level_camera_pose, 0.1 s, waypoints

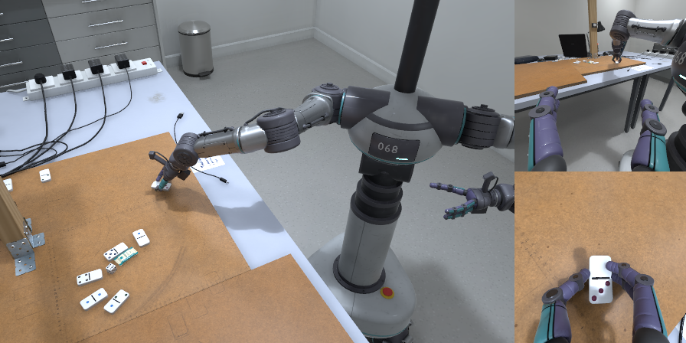R -262 710 805, -57 80 20, 16 -13 98, 19, tips 0 -16 96, 8 11 96, -8 16 97. L 395 608 635, -100 7 4, 5 9 99, 83, tips 0 50 96, 8 -49 97, -8 -49 97. Camera 726, 0 64 77, 100 1 0
R434677451443580520516487598019t500500500i500500500m500500500 L599652409400507504505509599083t500500500i500500500m500500500

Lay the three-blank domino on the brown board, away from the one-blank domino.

R434678451443580520515487598004t500503499i500499500m500495498
